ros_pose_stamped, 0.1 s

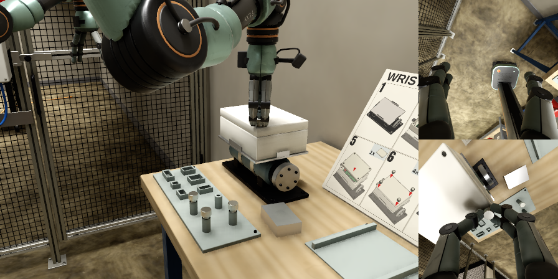R 447 -356 178, 0 0 -100, -90 -43 0, 9, tips 0 -15 145, 12 12 146, -12 10 146. L 547 297 242, 0 0 -100, 0 -100 0, 126, tips 0 75 145, 12 -74 147, -12 -74 147. Base. Camera -179 -666 384, 77 54 -34, 57 -82 -1
right_pose: {position: {x: 0.4468, y: -0.3559, z: 0.1776}, orientation: {x: -0.846, y: 0.534, z: 0.000, w: 0.003}}
right_gripper: {position: 0.0089}
right_thumb: {thumb_x: 0.0000, thumb_y: -0.0150, thumb_z: 0.1454}
right_index: {index_x: 0.0115, index_y: 0.0117, index_z: 0.1461}
right_middle: {middle_x: -0.0115, middle_y: 0.0105, middle_z: 0.1461}
left_pose: {position: {x: 0.5468, y: 0.2973, z: 0.2421}, orientation: {x: 1.000, y: 0.000, z: 0.000, w: 0.000}}
left_gripper: {position: 0.1261}
left_thumb: {thumb_x: 0.0000, thumb_y: 0.0751, thumb_z: 0.1454}
left_index: {index_x: 0.0115, index_y: -0.0741, index_z: 0.1465}
left_middle: {middle_x: -0.0115, middle_y: -0.0741, middle_z: 0.1465}
base: {forward: 0.0000, left: 0.0000, turn_left: 0.000}

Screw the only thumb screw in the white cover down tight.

right_pose: {position: {x: 0.4467, y: -0.3568, z: 0.1777}, orientation: {x: -0.844, y: 0.536, z: 0.000, w: 0.002}}
right_gripper: {position: 0.0077}
right_thumb: {thumb_x: 0.0000, thumb_y: -0.0161, thumb_z: 0.1455}
right_index: {index_x: 0.0115, index_y: 0.0129, index_z: 0.1462}
right_middle: {middle_x: -0.0115, middle_y: 0.0117, middle_z: 0.1464}
left_pose: {position: {x: 0.5468, y: 0.2973, z: 0.2421}, orientation: {x: 1.000, y: 0.000, z: 0.001, w: 0.000}}
